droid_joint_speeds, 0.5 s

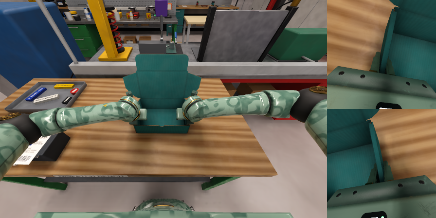R joints 89 32 -105 112 71 -90 118, 508 -116 32, 51 -3 -86, -1 -100 3, 13. L joints 72 36 -85 113 69 -101 109, 506 134 28, 49 3 -87, 0 -100 -3, 11. Torso joints 322. Base. Head 0 48. Camera 148 1 496, 67 0 -75, 0 -100 0

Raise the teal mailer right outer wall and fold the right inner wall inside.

[-0.02, -0.01, 0.00, -0.02, -0.02, 0.01, 0.00, 0.89, 0.00, 0.00, 0.00, 0.00, 0.00, 0.00, 0.00, 0.91, 0.000, 0.000, 0.000, 0.000, 0.00, 0.00]
